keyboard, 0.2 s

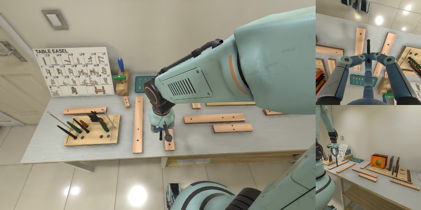R 14 524 230, 1 100 0, -96 1 29, 1, tips 0 -8 146, 8 4 146, -7 4 146. Base. Camera 742, 0 84 55, 100 0 0

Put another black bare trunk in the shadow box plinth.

> a45 f1 s14 q1 z4
